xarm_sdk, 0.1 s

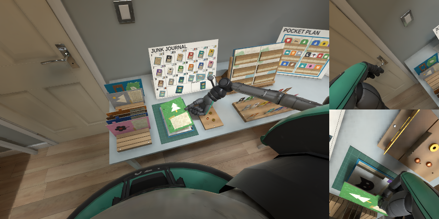R 397 -226 51, 0 98 -21, -13 -21 -97, 0, tips 15 40 124, 16 52 125, 6 45 62, -10 43 56, -22 42 51. L 406 274 507, 0 0 -100, -100 0 0, 96, tips 15 12 123, 21 -106 124, 4 -106 125, -13 -107 122, -28 -104 102. Base. Head -14 54. Camera 83 -18 577, 54 -14 -83, -25 -97 1
right.set_servo_cartesian([397.1, -226.4, 50.9, -102.2, 7.4, -1.7])
right.set_gripper_position(0)
right.move_thumb(15.4, 40.5, 124.1)
right.move_index(16.5, 52.4, 125.5)
right.move_middle(6.4, 45.0, 62.4)
right.move_ring(-9.8, 43.1, 55.7)
right.move_little(-21.9, 42.1, 50.8)
left.set_servo_cartesian([406.5, 273.9, 507.0, 179.9, 0.0, -90.0])
left.set_gripper_position(850)
left.move_thumb(15.1, 12.0, 123.1)
left.move_index(21.1, -105.7, 124.2)
left.move_middle(4.0, -106.2, 125.3)
left.move_ring(-12.5, -106.9, 121.5)
left.move_little(-28.1, -104.4, 102.2)
base.move(0.0, 0.0, 0.0)
head.move(-14.2, 54.3)

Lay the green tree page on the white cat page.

right.set_servo_cartesian([397.2, -226.2, 51.0, -102.3, 7.3, -1.7])
right.move_thumb(18.0, 49.6, 121.1)
right.move_index(17.4, 44.3, 122.6)
right.move_middle(6.4, 45.0, 62.3)
right.move_ring(-9.9, 43.3, 55.6)
right.move_little(-21.2, 41.2, 51.5)
left.set_servo_cartesian([406.5, 274.1, 506.9, 179.9, 0.1, -90.0])
base.move(-0.1, -0.1, 0.0)
